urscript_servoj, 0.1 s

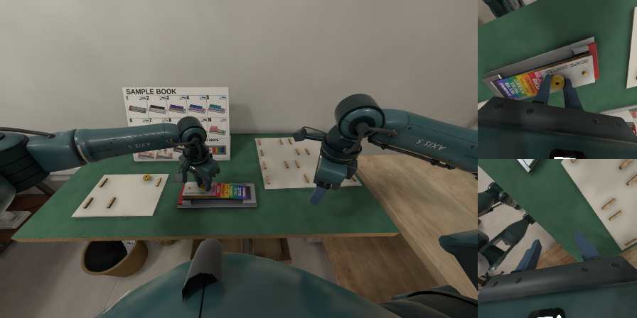R joints 74 68 -67 133 -89 100 10, 327 -253 1027, 0 0 -100, 80 -60 0, 66. L joints 87 22 -97 95 -94 83 34, 450 50 946, 0 0 -100, 63 78 0, 25. Torso joints 438. Base. Camera 111 -13 1371, 72 -11 -68, -16 -99 0
servoj([1.2845, 1.1895, -1.1635, 2.3232, -1.5497, 1.7443, 0.1832]) # right
rq_move(102) # right
servoj([1.5156, 0.3892, -1.6858, 1.6557, -1.6328, 1.4408, 0.5940]) # left
rq_move(198) # left
set_torso([0.438])
set_base([0.000, 0.000, 0.0000])

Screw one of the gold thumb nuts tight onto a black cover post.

servoj([1.5190, 0.3882, -1.6875, 1.6595, -1.6304, 1.4406, 0.3281]) # left
rq_move(206) # left
